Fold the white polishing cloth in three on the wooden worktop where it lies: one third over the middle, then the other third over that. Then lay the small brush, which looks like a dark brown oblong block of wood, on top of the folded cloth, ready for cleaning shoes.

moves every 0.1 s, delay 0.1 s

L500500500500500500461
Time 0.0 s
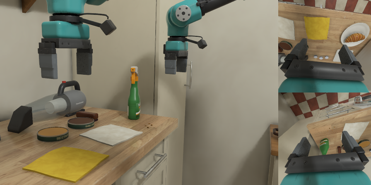C510 R536527492500600500449500414094 L461522395500600500450499414094

R507500498 L501504506
R518500494 L502511517500501500500
R527500490 L504520530500503500500
R533500488 L505526540501503500500
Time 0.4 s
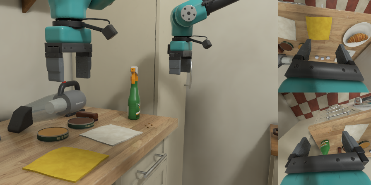C510 R543528490500600500449500414094 L462526402500600500448499415065

R532500489 L506531546501503499500
R525500491 L507534551501504499500
R515500495 L507535552501504500500
L507535552501504500500
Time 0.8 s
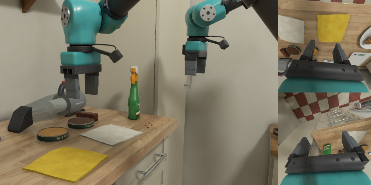C510 R554528486500600500449500414094 L465541424501600501443501418055

L506536551501504500500
L506538549501503500500
L506539545501503500500
R500500500 L505540539
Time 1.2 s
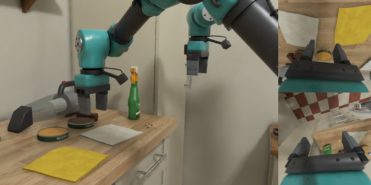C510 R554528486500600500449500414094 L467557445501600501439502421055

L504535531501501500500
L503526522
L501515513
hold
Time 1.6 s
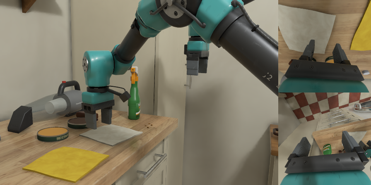C510 R554528486500600500449500414094 L469569456502600502438502421055

L500501500
hold
hold
L500506500500501500500
L500517500
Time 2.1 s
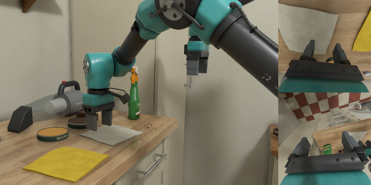C510 R554528486500600500449500414094 L469570456501600502438503421055

L500522499
L500520499
L501516500
L500513500
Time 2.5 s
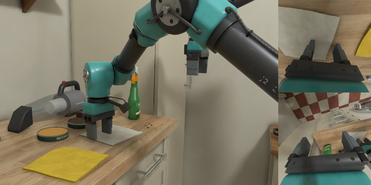C510 R554528486500600500449500414094 L469579456502600502438503422055

L500508500
hold
hold
L500504500499500500460
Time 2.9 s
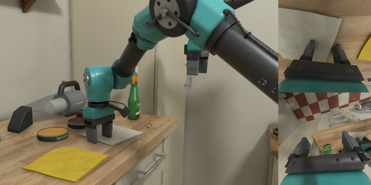C510 R554528486500600500449500414094 L469580456502600503438503422055

L500502500499500500460
L500502499499500501460
L499502499499500501490
L500502499499500500490
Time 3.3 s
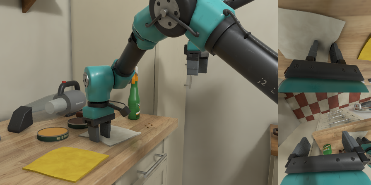C510 R554528486500600500449500414094 L469580456502600503437503422030

L500502499499500500490
L500502500499500500490
L500503500499500500490
L500503499500500501490
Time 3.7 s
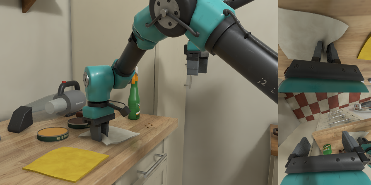C510 R554528486500600500449500414094 L469580456502600502437503422015

L500503499500500501494
L500503499499500500495
hold
hold
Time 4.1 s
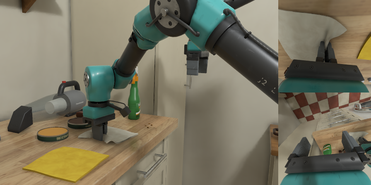C510 R554528486500600500449500414094 L469580456501600502437502422006

L500498500496500503500
L501493501492500506500
L502490502489500509500
L502490503487500510500
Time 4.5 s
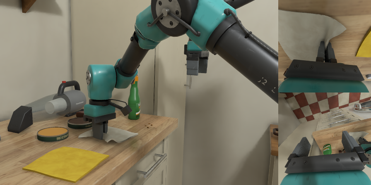C510 R554528486500600500449500414094 L469578456496600494437493422006

L502492503487500510500
L502494503488500510500
L502495503488499510500
L503496503489500509500
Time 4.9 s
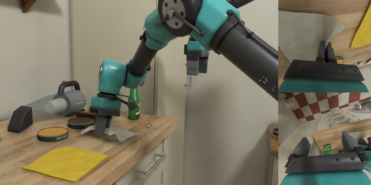C510 R554528486500600500449500414094 L470574457481595476440469426005

L503497503488500510500
L503497504487500510500
L504498505487500510500
L503499504488500510500
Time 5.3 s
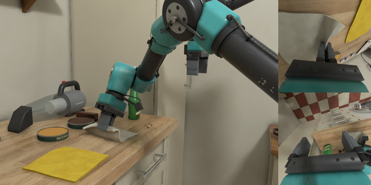C510 R554528486500600500449500414094 L472573459468585459446448433005

L503499504488500509500
L504500504488500509500
L505501506488500510500
L507502508488500510500
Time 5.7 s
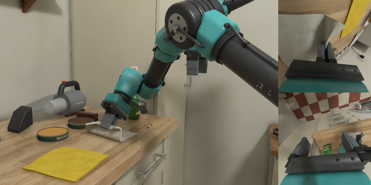C510 R554528486500600500449500414094 L473573461456571445455430444005

L507501508489500508500
L505501507492500506500
L503501504496500504500
hold
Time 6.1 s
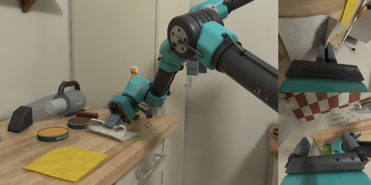C510 R554528486500600500449500414094 L476573464449558437464419455005

L500501500499500500500
L500501500
hold
L500499500500500500525
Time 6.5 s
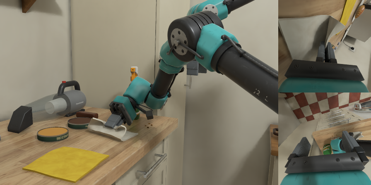C510 R554528486500600500449500414094 L476573464449557436464418456005

L499498499
L499497498
L499497498
L499497498
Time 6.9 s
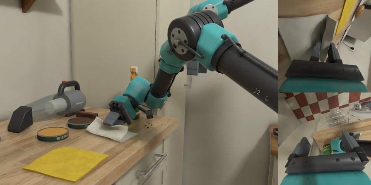C510 R554528486500600500449500414094 L476572464449557436464418456030

L499498499
L501498501501500499500
L508499510505500496500
L515499519509500493500
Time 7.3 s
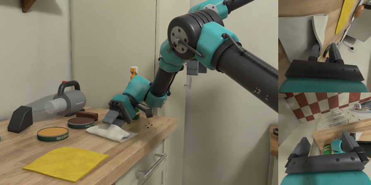C510 R554528486500600500449500414094 L476572464450559437463419454030

L515496520512500490500
L511494515515500488500
L508494512518500486500
L505496510520500485500
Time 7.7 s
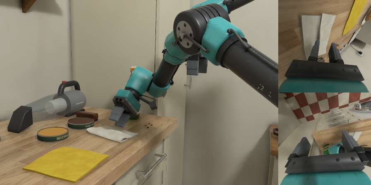C510 R554528486500600500449500414094 L482570472460577450451436440030

L502497508521500484500
L501499507520500484500
L501499506520500484500
L500498505519500485500
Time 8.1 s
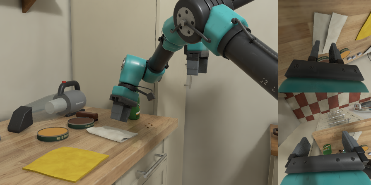C510 R554528486500600500449500414094 L483569475481596477440470426030

L499498504515500488500
L499499503511500491500
L500500502506500495500
hold
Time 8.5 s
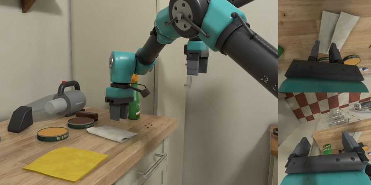C510 R554528486500600500449500414094 L483569477498600497438496422030

hold
hold
L499510499499501500470
L499519499499502501500
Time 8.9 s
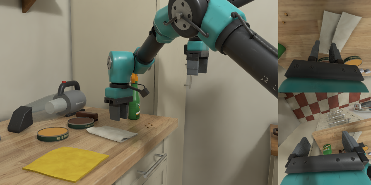C510 R554528486500600500449500414094 L483570477498600497437496422028

L499522499498502502500
L499519499
L499516500
L500512499
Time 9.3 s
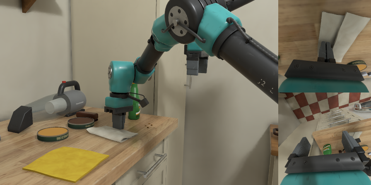C510 R554528486500600500449500414094 L482579477496600495436494424000

L500506500
L500503500
hold
hold
L499503498499501500523
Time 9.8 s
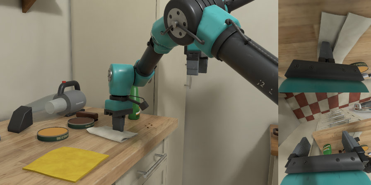C510 R554528486500600500449500414094 L482579477496600496436494424000

L497503496
L495503494500500500500
L496503495501500499500
L498503498505500496500
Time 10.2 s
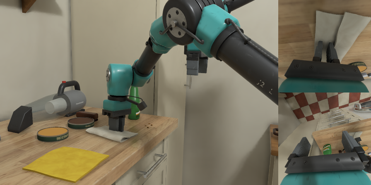C510 R554528486500600500449500414094 L480579474497600496435494424023

R500500500 L500503500509500493500
L500502499507500494500
hold
hold
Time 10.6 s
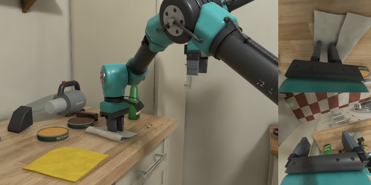C510 R554528486500600500449500414094 L480579474504600505435506424023

L503503503500500500531
L506503506
L507502507
L506502506499500500500
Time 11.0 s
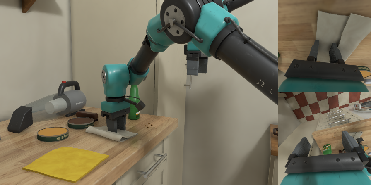C510 R554528486500600500449500414094 L482579476503600505435506424042

L504504504496500502500
L501505501494500505500
L501504500496500504500
hold
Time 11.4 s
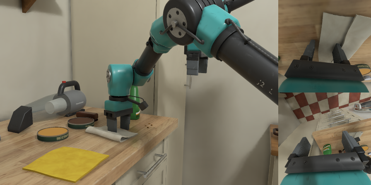C510 R554528486500600500449500414094 L483580477498600498435497424054

hold
L501503500500500499460
L501503500500500499460
L501502500500500500460
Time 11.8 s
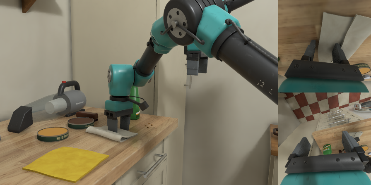C510 R554528486500600500449500414094 L483580477498600498435497424042

L501503500500500500490
L501503501500500499490
L500503500500500499490
L500503500500500500490
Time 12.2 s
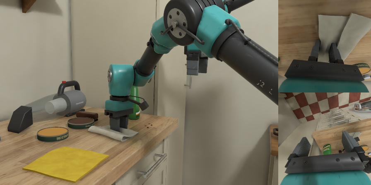C510 R554528486500600500449500414094 L483580477498600497435497424022

L501503500501500500490
L502503501501500499490
L501503500500500499494
L501503500500500500495
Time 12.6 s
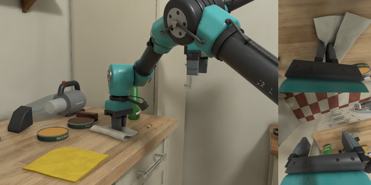C510 R554528486500600500449500414094 L483580477498600498435497424006

hold
hold
hold
L501503500500500499490
hold
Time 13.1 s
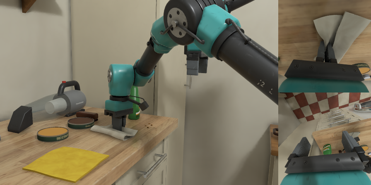C510 R554528486500600500449500414094 L483580477498600498435497424005

hold
hold
L501499500504500496500
L500495499508500493500
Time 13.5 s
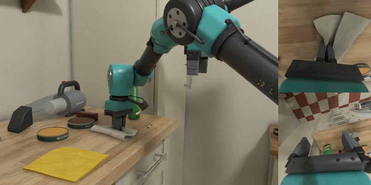C510 R554528486500600500449500414094 L483579477500600500435500424005

L499492498511500490500
L498490498513500489500
L497492498513500489500
L498493498513500489500
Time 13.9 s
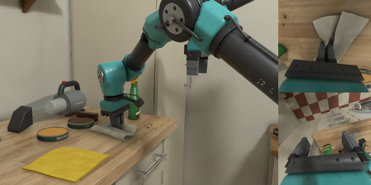C510 R554528486500600500449500414094 L482576476515597518437523426005

L497494497513500489500
L497495497512500490500
L497497497513500489500
L497497496514501488500
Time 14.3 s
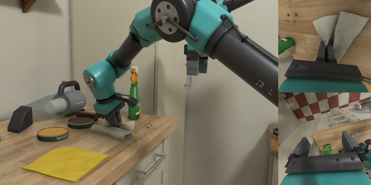C510 R554528486500600500449500414094 L481574475530589536443546432005

L496498495514501488500
L496499495513500489500
L496499496511500491500
L497499498508500493500
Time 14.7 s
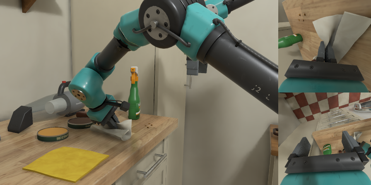C510 R554528486500600500449500414094 L479573473543575551452566443005

L499500498505500496500
hold
L500499500
hold
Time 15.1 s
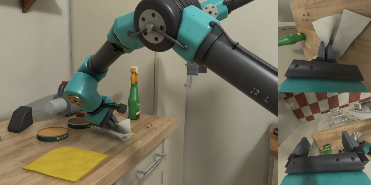C510 R554528486500600500449500414094 L479573473545571554454570446005

L500500500500500499523
hold
L501501501500500500500
L502501503
L503501503
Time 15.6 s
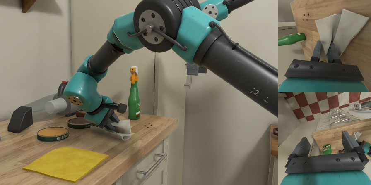C510 R554528486500600500449500414094 L479573473546571554454571446028

L502501503
L502502503
L502502502
L502501501
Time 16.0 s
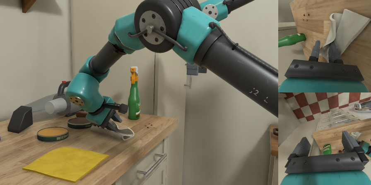C510 R554528486500600500449500414094 L480574474546571554454571446028

hold
hold
hold
L500500500500500500490
L500500500500500500490
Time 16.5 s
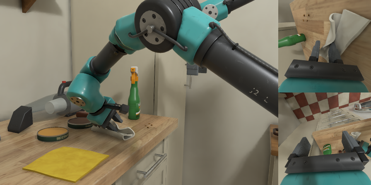C510 R554528486500600500449500414094 L481574474546571554454571446027

L500500500500500500490
L500500501500500500491
L500500501500500500491
L500500500
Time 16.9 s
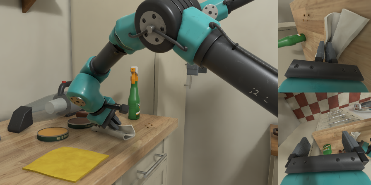C510 R554528486500600500449500414094 L481574475546571554454571446007

L500500499500500500495
hold
hold
hold
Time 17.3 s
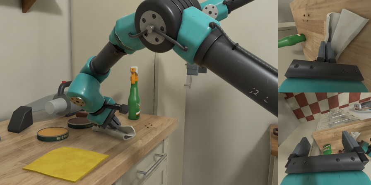C510 R554528486500600500449500414094 L481574474546571554454571446003

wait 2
L495495495503500497500
L491491490506500495500
L489492488508500494500
L491496489508500493500
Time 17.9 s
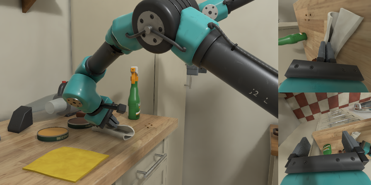C510 R554528486500600500449500414094 L478572472549565558458576450003

L491501489508500493500
L491503490508500493500
L490506489506500495500
L491508489504500497500
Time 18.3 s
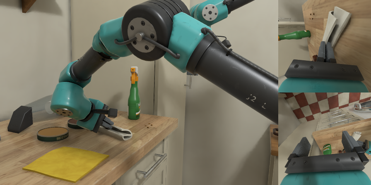C510 R554528486500600500449500414094 L474572467555553565466585459003

L494506493
L498502497501501499500
hold
hold
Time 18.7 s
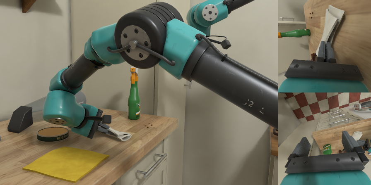C510 R554528486500600500449500414094 L472574464556550566468587462003

hold
L500500501500499500517
L500499501
L500498501500500500500
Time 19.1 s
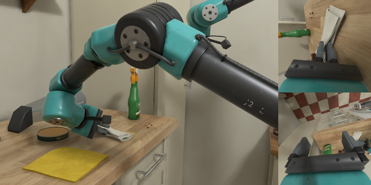C510 R554528486500600500449500414094 L472574465556550566468587462019

L501497501
L501497501
hold
L499499499
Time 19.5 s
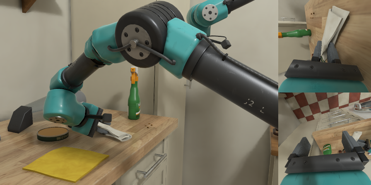C510 R554528486500600500449500414094 L473573465556550566468587462020

L496497495
L492495490499500501500
L490492488496500503500
L491488490493500506500
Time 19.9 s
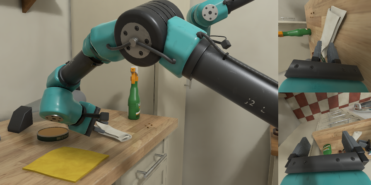C510 R554528486500600500449500414094 L469571461555553565466585459020

L495485493488500510500
L497484496483500514500
L500486499480500517500
L502487501478500518500
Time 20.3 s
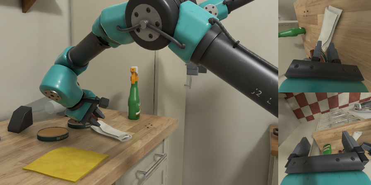C510 R554528486500600500449500414094 L468564459542576550451565442020

L503488503479500517500
L503490503480500517500
L502491502483500514500
L501493502488500510500
